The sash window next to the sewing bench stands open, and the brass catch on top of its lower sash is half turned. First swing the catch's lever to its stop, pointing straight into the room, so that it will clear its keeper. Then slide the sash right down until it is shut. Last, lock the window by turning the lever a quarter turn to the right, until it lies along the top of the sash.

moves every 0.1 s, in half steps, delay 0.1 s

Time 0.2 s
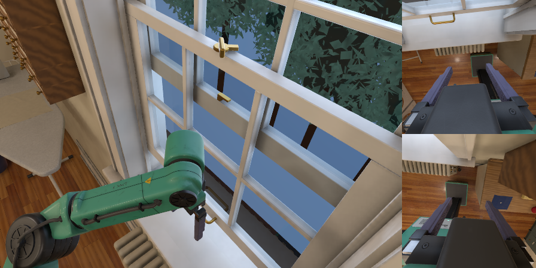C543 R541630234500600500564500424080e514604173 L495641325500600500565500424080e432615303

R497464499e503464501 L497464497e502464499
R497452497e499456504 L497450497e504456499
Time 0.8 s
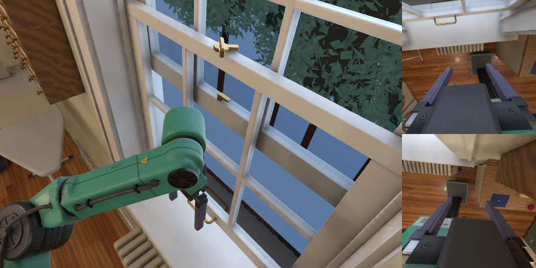C543 R540615234500600500564500424080e514591174 L495627325500600500565500424080e433602303

R499470498e503462497 L497470499e498464505
Re504476494 L497484499e496478506
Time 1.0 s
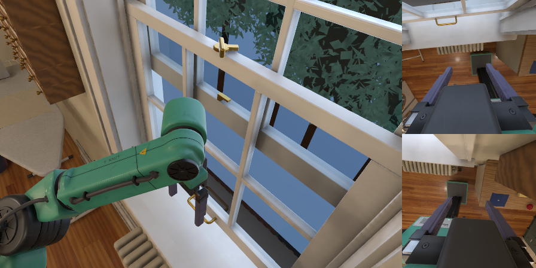C543 R541612234500600500564500424080e514587173 L495623325500600500565500424080e432597303

hold
R497498499
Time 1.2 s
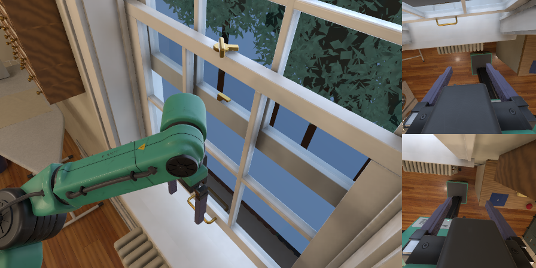C543 R541612233500600500564500424080e514585173 L495623325500600500565500424080e432596304

hold
hold
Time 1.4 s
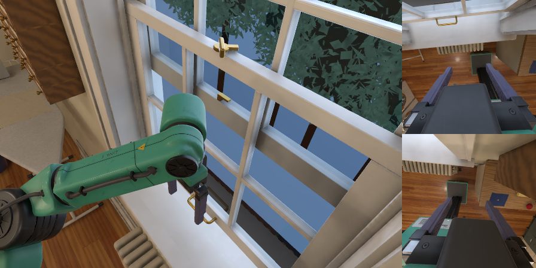C543 R541612234500600500564500424080e514586173 L495623325500600500565500424080e432597304

L501490502505500496460
L505480507511498490460e492488490
